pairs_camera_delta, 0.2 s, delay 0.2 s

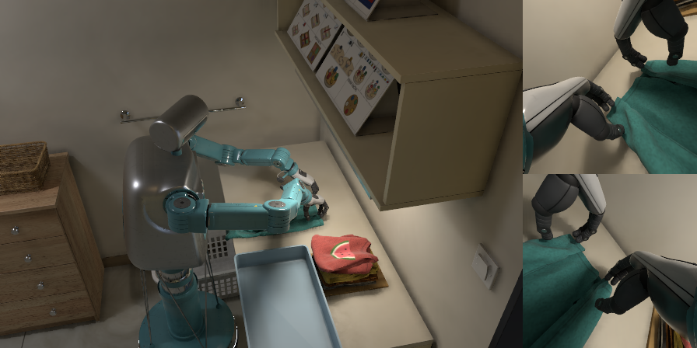R 220 173 1987, 4 80 60, 89 -31 34, 41, tips 15 19 124, 21 75 125, 4 75 125. L 192 97 2091, 4 80 60, -100 0 6, 41, tips 15 -19 124, 21 -75 126, 4 -75 125. Base. Camera 1378, -3 -80 -60

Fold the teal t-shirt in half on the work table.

R: position x=+4 y=+10 z=+12 rotation rx=+0.0 ry=+1.0 rz=+1.4 grip=+1 thumb thumb_x=+0 thumb_y=+1 thumb_z=+0 index index_x=+0 index_y=+0 index_z=+0 middle middle_x=+0 middle_y=+0 middle_z=+0 | L: position x=+4 y=+13 z=+12 rotation rx=+0.0 ry=-1.8 rz=-0.9 grip=+1 thumb thumb_x=+0 thumb_y=+0 thumb_z=+0 index index_x=+0 index_y=+0 index_z=+0 middle middle_x=+0 middle_y=+0 middle_z=+0
